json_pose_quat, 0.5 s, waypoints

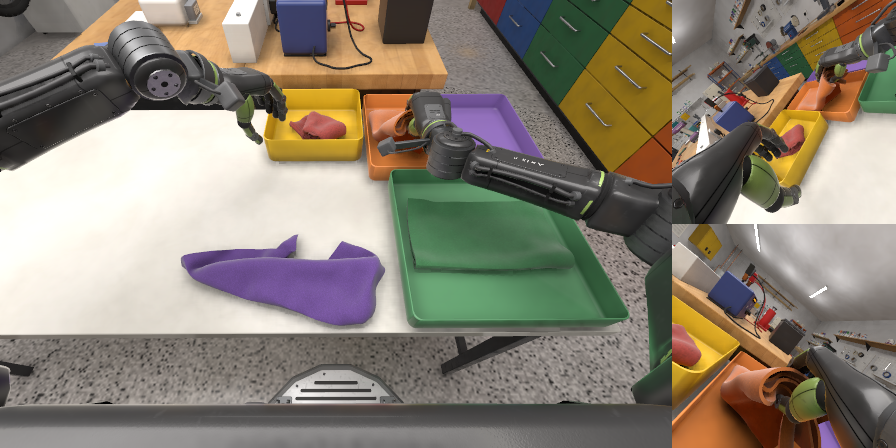R 662 -173 103, 64 0 -77, 77 0 64, 9, tips 16 37 124, 21 61 125, 4 61 125, -13 57 122, -27 58 109. L 557 127 170, 17 -12 -98, -81 55 -21, 50, tips 15 -14 124, 21 -79 125, 4 -80 125, -13 -80 122, -28 -82 109. Base. Head 0 55. Camera 95 0 507, 57 0 -82, 0 -100 0
{"right": {"position": [0.662, -0.173, 0.103], "rotation": [0.242, 0.663, 0.665, 0.242], "gripper": 0.009, "thumb": [0.016, 0.037, 0.124], "index": [0.021, 0.061, 0.125], "middle": [0.004, 0.061, 0.125], "ring": [-0.013, 0.057, 0.122], "little": [-0.027, 0.058, 0.109]}, "left": {"position": [0.557, 0.127, 0.170], "rotation": [0.048, -0.464, 0.879, -0.096], "gripper": 0.050, "thumb": [0.015, -0.014, 0.124], "index": [0.021, -0.079, 0.125], "middle": [0.004, -0.080, 0.125], "ring": [-0.013, -0.080, 0.122], "little": [-0.028, -0.082, 0.109]}, "base": [0.000, 0.000, 0.000], "head": [-0.001, 0.961]}

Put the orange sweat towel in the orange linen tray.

{"right": {"position": [0.644, -0.175, 0.081], "rotation": [0.201, 0.677, 0.679, 0.201], "gripper": 0.000, "thumb": [0.016, 0.046, 0.120], "index": [0.021, 0.055, 0.123], "middle": [0.004, 0.059, 0.124], "little": [-0.027, 0.059, 0.109]}, "left": {"thumb": [0.015, -0.015, 0.124], "ring": [-0.013, -0.081, 0.122]}}
